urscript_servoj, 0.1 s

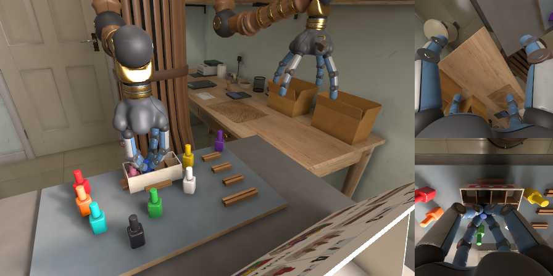R joints 7 0 5 96 0 -95 -47, 531 -340 91, 0 -1 -100, 82 57 0, 11, tips 0 -16 178, 15 0 179, 0 15 178, -16 0 178. L joints -23 10 24 102 -4 -111 88, 599 222 218, 0 -1 -100, 0 -100 1, 195, tips 0 110 179, 110 0 179, 0 -110 179, -110 0 179. Torso joints 686. Camera 1020 -528 445, -68 54 -49, 61 79 2
servoj([0.1242, 0.0003, 0.0905, 1.6674, -0.0046, -1.6608, -0.8238]) # right
rq_move(241) # right
set_thumb([0.000, -0.016, 0.178]) # right
set_index([0.015, 0.000, 0.179]) # right
set_middle([0.000, 0.015, 0.178]) # right
set_ring([-0.016, 0.000, 0.178]) # right
servoj([-0.4064, 0.1795, 0.4261, 1.7795, -0.0721, -1.9361, 1.5298]) # left
rq_move(0) # left
set_thumb([0.000, 0.110, 0.179]) # left
set_index([0.110, 0.000, 0.179]) # left
set_middle([0.000, -0.110, 0.179]) # left
set_ring([-0.110, 0.000, 0.179]) # left
set_torso([0.686])

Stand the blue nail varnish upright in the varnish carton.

rq_move(240) # right
set_index([0.016, 0.000, 0.179]) # right
set_middle([0.000, 0.016, 0.178]) # right
set_ring([-0.017, 0.000, 0.178]) # right
